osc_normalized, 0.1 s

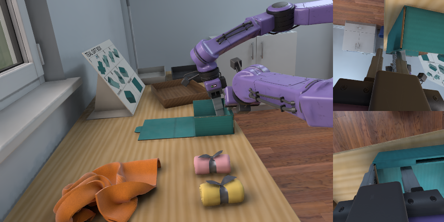R 551 -34 806, -18 -6 -98, -35 94 0, 46. L 480 59 862, 31 -77 -56, 94 34 5, 24. Base. Camera 364 884 1172, 36 -86 -35, -93 -35 -11

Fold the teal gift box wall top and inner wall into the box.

[0.000, 0.000, 0.000, 0.000, 0.000, 0.000, 0.03, 0.000, 0.000, 0.000, 0.000, 0.000, 0.000, 0.48, 0.000, 0.000, 0.000]
